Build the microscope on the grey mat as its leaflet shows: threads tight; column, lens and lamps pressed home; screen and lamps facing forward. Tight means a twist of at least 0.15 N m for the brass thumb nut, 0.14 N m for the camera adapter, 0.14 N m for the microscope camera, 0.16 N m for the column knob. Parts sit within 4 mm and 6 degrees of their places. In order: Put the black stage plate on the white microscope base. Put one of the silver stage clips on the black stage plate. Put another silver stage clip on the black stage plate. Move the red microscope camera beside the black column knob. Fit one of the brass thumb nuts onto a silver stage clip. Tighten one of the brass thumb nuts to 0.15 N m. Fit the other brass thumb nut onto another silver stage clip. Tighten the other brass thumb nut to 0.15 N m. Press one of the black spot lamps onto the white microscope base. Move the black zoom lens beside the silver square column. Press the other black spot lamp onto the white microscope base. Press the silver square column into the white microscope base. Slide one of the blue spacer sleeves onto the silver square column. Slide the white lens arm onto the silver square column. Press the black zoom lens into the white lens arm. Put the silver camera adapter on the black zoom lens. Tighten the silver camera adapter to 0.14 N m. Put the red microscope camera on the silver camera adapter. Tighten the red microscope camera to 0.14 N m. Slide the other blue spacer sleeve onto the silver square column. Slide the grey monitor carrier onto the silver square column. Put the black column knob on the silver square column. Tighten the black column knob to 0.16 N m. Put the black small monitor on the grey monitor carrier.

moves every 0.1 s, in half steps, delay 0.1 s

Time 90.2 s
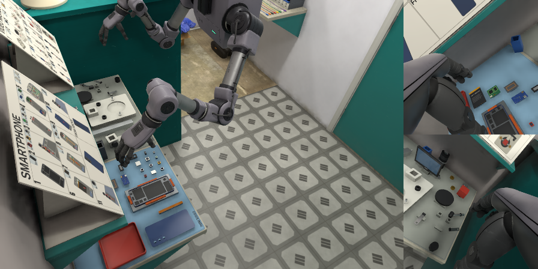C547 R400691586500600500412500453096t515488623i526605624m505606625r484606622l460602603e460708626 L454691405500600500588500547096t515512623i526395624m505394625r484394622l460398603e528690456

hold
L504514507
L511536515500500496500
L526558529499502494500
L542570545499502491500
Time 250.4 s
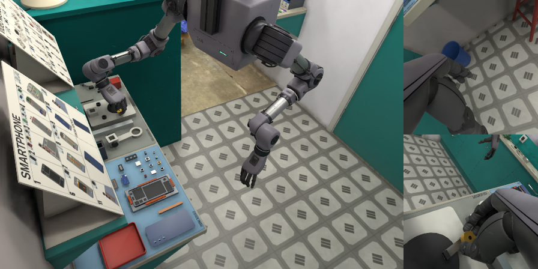C547 R414738507500600498585499448017t514529624i522559625m505562625r488543556l472540551e451687571 L570758434531594515573466559096t515512623i526395624m505394625r484394622l460398603e620669495

R500508500t503521493i499491497
R500506500
R500504500
R501506502497500499500
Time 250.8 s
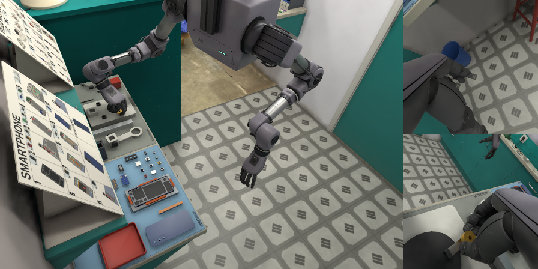C547 R414740507500600497585499448016t515529624i522559625m505561625r488543556l472540551e451688571 L570758434531594515573466559096t515512623i526395624m505394625r484394622l460398603e620669495

R501506502
R500500500502500499500
hold
hold
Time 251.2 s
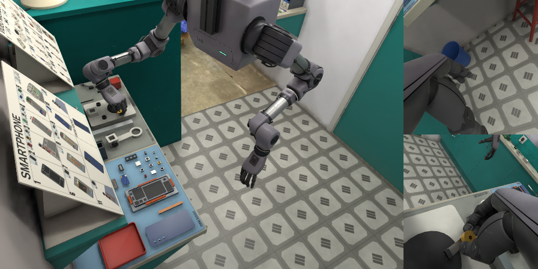C547 R414740507500600497585499448016t515529624i522560625m505562625r488543556l472540551e451688571 L570758434531594515573466559096t515512623i526395624m505394625r484394622l460398603e620669495

hold
hold
hold
R502500499500544500500t502518495i500492498m500490496
R502502499499586498500t502516495i500493498m500491496
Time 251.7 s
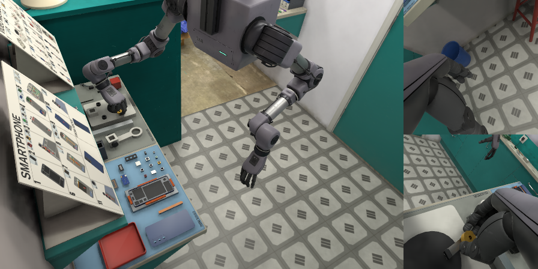C547 R414740507500600498578499438017t516529624i522560625m505561625r488543556l472540551e452686575 L570758434531594515573466559096t515512623i526395624m505394625r484394622l460398603e620669495

R502502499499602498500t500515496i500494498
R502502499499604498500t501513496m500492496
R501502497498602497500
R499502498496600498500
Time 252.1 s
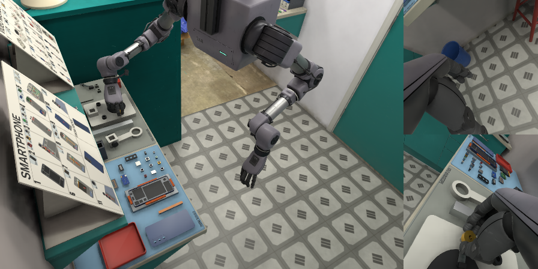C547 R414740507501600498514498401017t515530624i522560625m505562625r488543556l472540551e459678592 L570758434531594516573466559096t515512623i526395624m505394625r484394622l460398603e620669495

R499500498497604499500t502512497i500494498m500491497
R499500498500604500500
R497500499500602500500t501511497
R498502501499602498500
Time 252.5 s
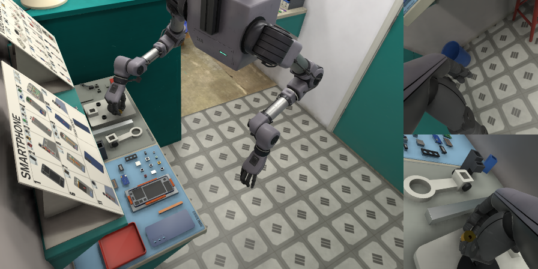C547 R413740506501600497441498419017t515529624i522560625m505562625r488543556l472540551e482688586 L570758434531594515573466559096t515512623i526395624m505394625r484394622l460398603e620669495

R498502501501604497500m500492497
R498502501502602499500i500494498
R498502501503602498500
R499502503503602498500
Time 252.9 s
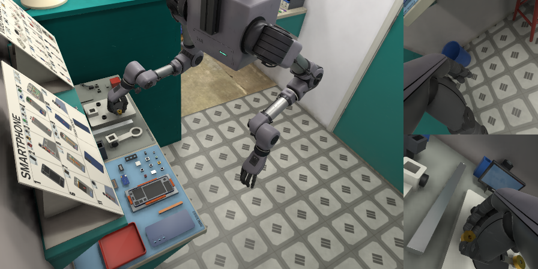C547 R413740506501600496401500483017t515529624i522560625m505562625r488543556l472540551e502699560 L570758434531594515573466559096t515512623i526395624m505394625r484394622l460398603e620669495

R499502503503602498500
R500502504502604496500
R500502504502602496500
R500502504502602496500t500509498i500496499m500494498
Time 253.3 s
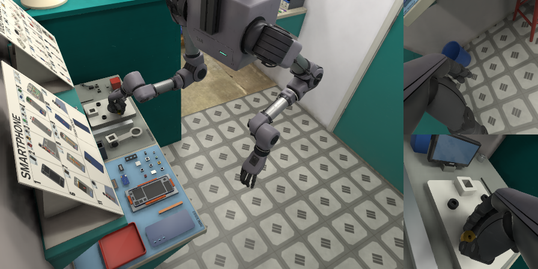C547 R412740506500600496417502556017t516529624i522560625m505562625r488543556l472540551e502702538 L570758434531594515573466559096t515512623i526395624m505394625r484394622l460398603e620669495

R500502504502604496500t500503499i500499499m500498499
R502500503502596496500t499500500i500501500m500501500
R505500501503556498500t500500499
R506500499506512499500t500499500i500501500m500501500
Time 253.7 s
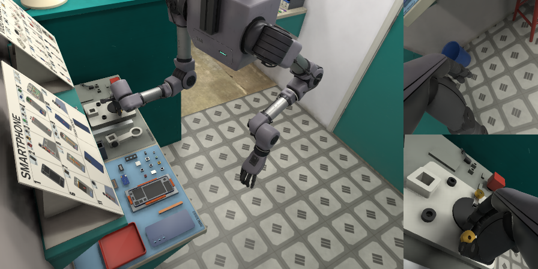C547 R412740507499600498467502594020t515527624i522562625m505563625r488543556l472540551e490702527 L569758434531594515573466559096t515512623i526395624m505394625r484394622l460398603e620669495

R508502498504458500500i500501500m500501500
R503502498502416499500t500497500i500502500m500503500
R503500501500398500500t500496500i501506500m500507500r500499503l500499502
R502500499500390500500i501507499m500506500r500498506l500498505
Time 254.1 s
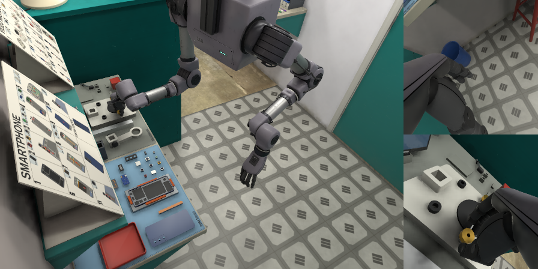C547 R413740506501600500426501567027t516525624i522566626m505566625r488543557l472540551e500702533 L570758434531594515573466559096t515512623i526395624m505394625r484394622l460398603e620669495

R500498500499390503500t499499500r500497507l501498506
R500498500498392504500i500502500r500499505l500499505
R499496503499392503500i500499500r500500504l500500504
R499496503498392501500r500500503l500500502
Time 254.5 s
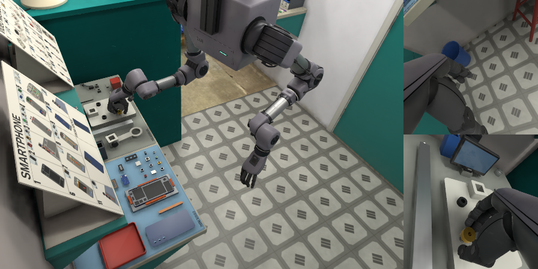C547 R414740507501600501400501493032t515524624i523571625m505570625r489540564l473538558e505700554 L570758434531594516573466559096t515512623i526395624m505394625r484394622l460398603e620669495

R498496501497392502500i500499500
R500496500497394502500
R500496500497392499500
R499496498497390499500l500500501
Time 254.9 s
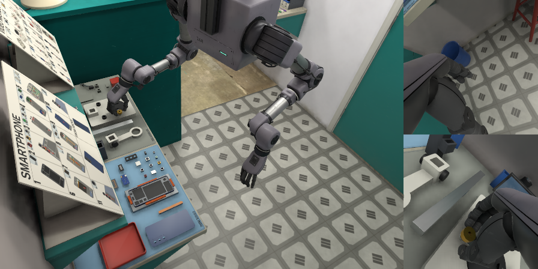C547 R414740507500600501436501423032t515524624i523570625m505570625r489540566l473538559e486690583 L570758434531594516573466559096t515512623i526395624m505394625r484394622l460398603e620669495

R497496499497394499500
R499496498497392499500
R499496498497392499500m500499500
R499496498497390499500
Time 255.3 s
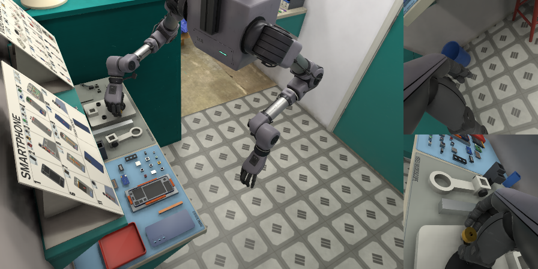C547 R413740508499600502511502401032t515524624i523570625m505570625r489540566l473538560e461679591 L570758434531594515573466559096t515512623i526395624m505394625r484394622l460398603e620669495

R498496497496392498500
R498496497498394497500i500499500m500498500
R498496497499394498500t500504500i500496500m500495500
R500496496500398500500m500495500
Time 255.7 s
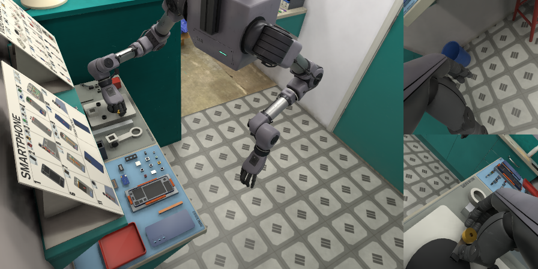C547 R413740508499600500579500439029t515524624i522569625m505568625r489540566l473538560e451687573 L570758434531594515573466559096t515512623i526395624m505394625r484394622l460398603e620669495

R500498496500438500500i500496500m500495500
R501498497502476499500t500503500i500496500m500500499
Rt500503500i500496500m500501500
R499500498500500500500t500503500i500496500
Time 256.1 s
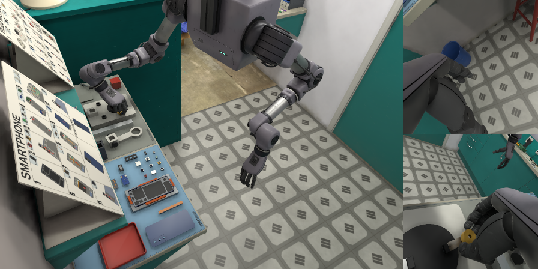C547 R413740507500600500593500463021t515528624i522564625m505565625r489540566l473538560e451691562 L570758434531594515573466559096t515512623i526395624m505394625r484394622l460398603e620669495

R499500498t500499500i500495500
Rt500502500i500499500m500499500l500500499
R500500500500508500500t501507499i500497499m500497499r500500498l500500498
R500502500500544500500t501512497i500496498m500495498r500500497l500500497
R500502500500584500500t501510497i500495498
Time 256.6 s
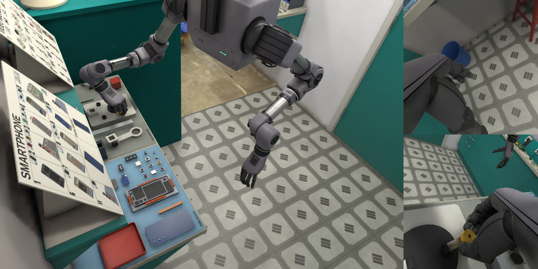C547 R413740507500600500590500457019t515530624i522563626m505564625r489540565l473538559e451689567 L570758434531594515573466559096t515512623i526395624m505394625r484394622l460398603e620669495

R501500502498604501500t501511497i499493498m500495498r500500497l500500498
R503500501498606501500t501511497i499492498m500494498r500500497l500500498
R502500499498606501500l500500498
R500500500498606501500r500500497l500500498
